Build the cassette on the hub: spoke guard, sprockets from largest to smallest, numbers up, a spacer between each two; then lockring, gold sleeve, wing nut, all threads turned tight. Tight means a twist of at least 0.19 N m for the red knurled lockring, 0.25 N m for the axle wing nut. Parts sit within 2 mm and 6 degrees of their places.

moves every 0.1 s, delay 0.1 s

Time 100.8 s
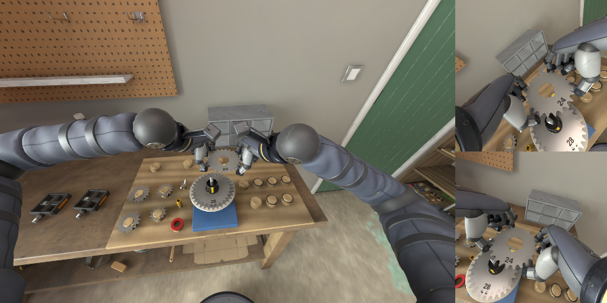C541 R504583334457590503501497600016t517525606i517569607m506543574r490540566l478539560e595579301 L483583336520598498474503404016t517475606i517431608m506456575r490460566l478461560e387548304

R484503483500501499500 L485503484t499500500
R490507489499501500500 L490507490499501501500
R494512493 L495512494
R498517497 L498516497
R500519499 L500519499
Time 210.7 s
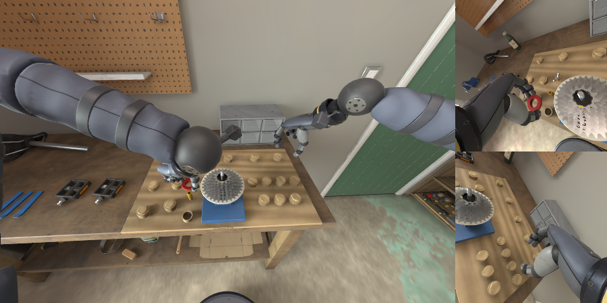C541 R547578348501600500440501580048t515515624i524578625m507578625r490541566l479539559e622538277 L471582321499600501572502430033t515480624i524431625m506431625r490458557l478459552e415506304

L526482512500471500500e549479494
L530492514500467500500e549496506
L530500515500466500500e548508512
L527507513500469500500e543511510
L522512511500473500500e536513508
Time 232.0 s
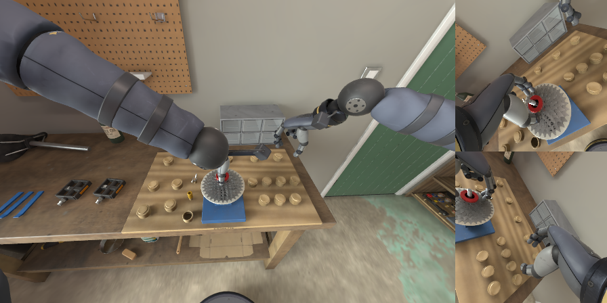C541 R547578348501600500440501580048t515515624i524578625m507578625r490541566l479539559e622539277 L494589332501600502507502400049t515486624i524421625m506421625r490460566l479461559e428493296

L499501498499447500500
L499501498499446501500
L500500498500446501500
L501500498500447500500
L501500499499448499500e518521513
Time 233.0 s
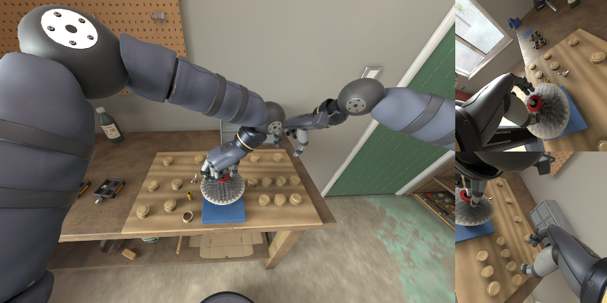C541 R547578348501600500440501580048t515515624i524578625m507578625r490541566l479539559e622538277 L494589331498600500599502512049t515485624i524421625m506421625r490460566l479461559e454508308

Lt500495500i500505500
Lt500496500i500505500m500505500
Lt500496500i500505500m500505500
Lt500501500i500505500m500505500
Li500505500m500505500
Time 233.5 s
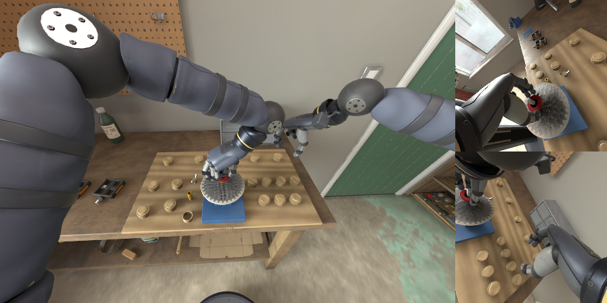C541 R547578348501600500440501580048t515515624i524578625m507578625r490541566l479539559e622538277 L494589331498600500599502512037t514481624i524429625m506429625r490460566l479461559e454508308

Li500505500m500505500
Li500501500m500505500
Lt501496500i499502500m500501500
Lt501491499i499503499m500502499r500500499l500500499
Lt501490499i499504499r500500497l501500497
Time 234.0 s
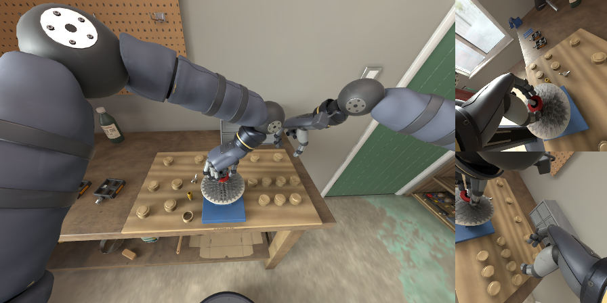C541 R547578348501600500440501580048t515515624i524578625m507578625r490541566l479539559e622539277 L493589331498600500599502512034t514482624i524432626m506432626r490460566l479461559e454508308

Lm500503498
Lt501491499i500506499m500505498r500500497
Lr500500497l500500498
Lm500505499l500500498
Lt501490499r500500497l500500498
L500501500500501500500t501490498i499506498r500500497l501499498
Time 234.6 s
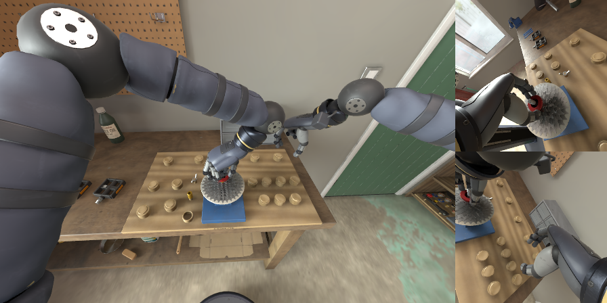C541 R547578348501600500440501580048t515515624i524578625m507578625r490541566l479539559e622539277 L493589331498600500599502512032t514480624i524433626m506433625r490460561l479461555e454508308

L500501500500509500500l500499498e495503502
L500500501500520500500t501489498i499507498m500505498r500499497l500499498e488507506
L500500501500534500500t501488498m500506498l500499498
L500501501500546500500
L500500501500552500500r499499499l500499499e473496499
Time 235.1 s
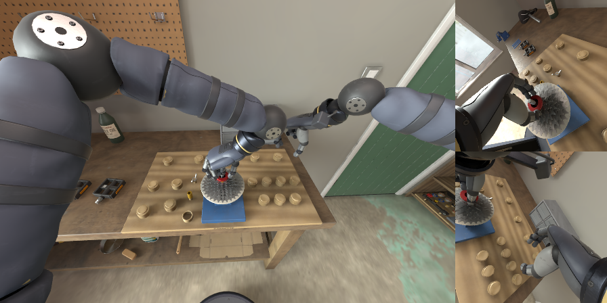C541 R547578348501600500440501580048t515515624i524578625m507578625r490541566l479539559e622538277 L493589331498600500598502483032t515480624i524433625m506433625r490459557l479459552e450508309

L500500501500553500500
L500501502500553500500
L500500501501553500500t500488498r500498499
L501500501501553500500e452503494
L501500501500553500500
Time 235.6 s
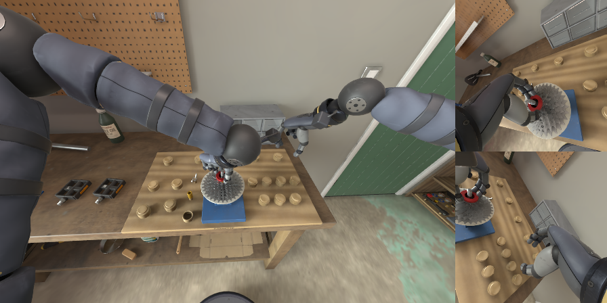C541 R547578348501600500440501580048t515515624i524578625m507578625r490541566l479539559e622538277 L494589332499600501539502408032t515480624i524433625m506433625r490458556l478458551e431507309

L501500500500553500500e446514491
L500501500500552500500
L500500500500548500500
L500500500500542500500e468515490
L500501500500538500500
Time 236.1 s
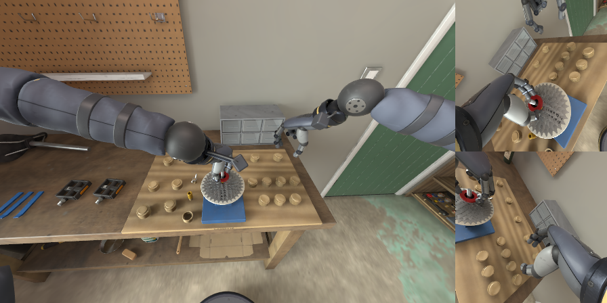C541 R547578348501600500440501580048t515515624i524578625m507578625r490541566l479539559e622539277 L494589331500600502446502416032t515480624i524433625m506433625r490457556l478458551e404515304

L500500500500536500500
L500500500499534500500e485523502
L500500500499533500500e487539509
L500501500499535500500e490553514
L500501500499539500500e499557517
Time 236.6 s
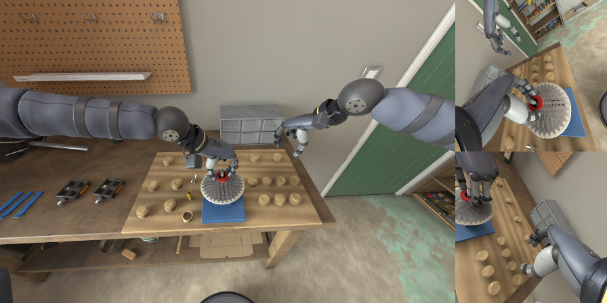C541 R547578348501600500440501580048t515515624i524578625m507578625r490541566l479539559e622538277 L494589331501600502405501468031t515480624i524433625m506433625r490457556l478458551e395527304

L500501500500543500500e511547518
L500501499500548500500
L500501499499552501500
L499500499499553501500
L499500499500554501500e545505520
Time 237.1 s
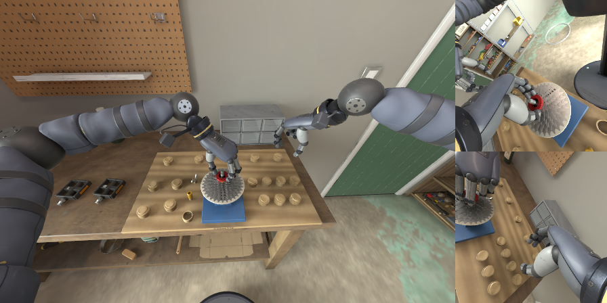C541 R547578348501600500440501580048t515515624i524578625m507578625r490541566l479539559e622538277 L495589331502600500413501549031t515479624i524432625m506433625r490457556l478458551e403549314

L499501499500554501500e547495517
L499500499500553501500
L499500500500553501500e547488510
L499501500500550501500e541476505
L499500500500540501500t499489498e532471501
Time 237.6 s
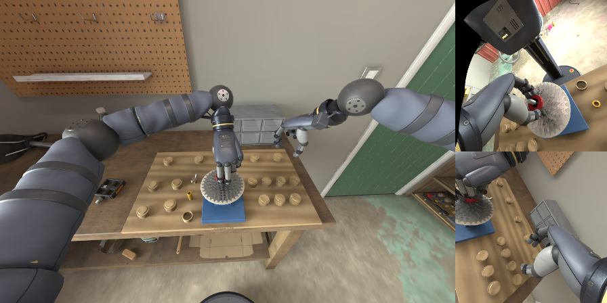C541 R547578348501600500440501580048t515515624i524578625m507578625r490541566l479539559e622538277 L494589331501600499494501600031t515479624i524432625m506433625r490457556l478458551e427547322

L499500500500528500500e521476499
L499500500500514500500
hold
hold
hold
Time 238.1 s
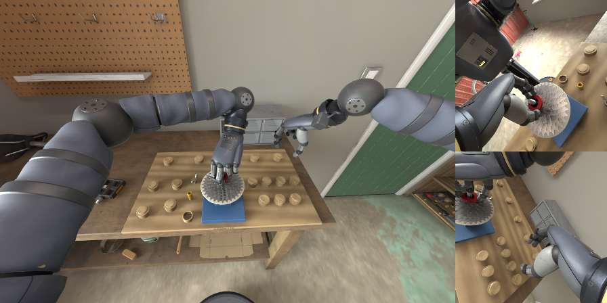C541 R547578348501600500440501580048t515515624i524578625m507578625r490541566l479539559e622539277 L494589330500600498537502593031t514479624i524432625m506433625r490457556l478458551e437539322

Lt500493499i499505499m500504499
Lt500498500i500501500m500501500
Lt500501500i500499500m500499500
Lt500502500i500497500m500498500
Lt500503500i500496500m500496500
Lt500505500i500493500m500493500r500501501l500500501
Lt501510500i500488500m500486500r500502504l500500503
Lt501507500m500489500r500501503l500501503
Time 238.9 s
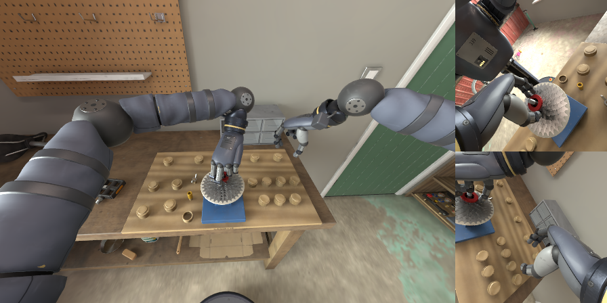C541 R547578348501600500440501580048t515515624i524578625m507578625r490541566l479539559e622539277 L494589330499600499537502593043t514484625i524426626m506426626r490458556l478458551e437539322

L500500500t501504500r500501506l501502506
Li499498500r500501505l500501503
Lr500500504l500500503
Lt500499500r500500502l500500502
Lr500500502
hold
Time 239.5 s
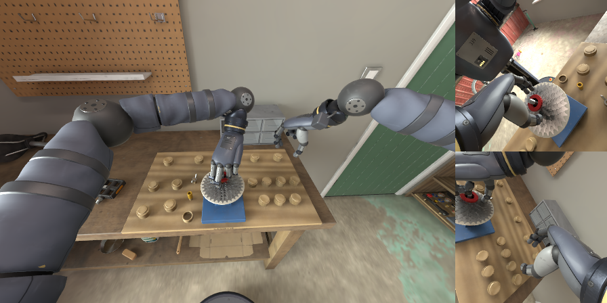C541 R547578348501600500440501580048t515515624i524578625m507578625r490541566l479539559e622539277 L494589331499600498537502593057t515490625i523417626m506417626r490459564l478460558e437539322

L500498500
L500491500r500500501l501501501
L500485500
L500483499
L500485499
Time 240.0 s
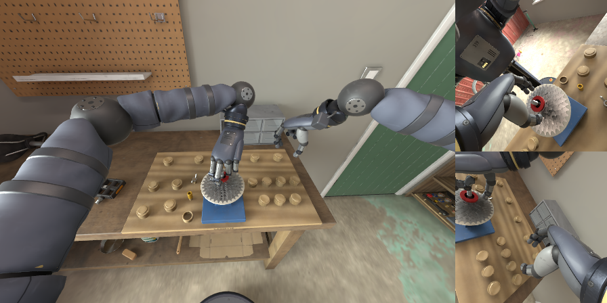C541 R547578348501600500440501580048t515515624i524578625m507578625r490541566l479539559e622539277 L494585331500600498537502593057t515489625i523417626m506417626r490459566l479461559e437537322

L499491500
hold
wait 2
Lt500501500i500498500m500502499
Lt500507501i498491501m499516492
Lt500515500i495483500m499530477
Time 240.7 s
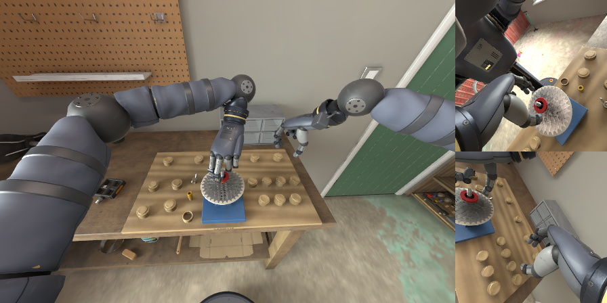C541 R547578348501600500440501580048t515515624i524578625m507578625r490541566l479539559e622539277 L494582330499600499537502593057t515489625i523417626m506418625r490459566l479461560e437535321

Lt500519499i494483499m500534462
Lt501516498i494487497m501522462
Lt500509498
Lm501503490
Lm500501494
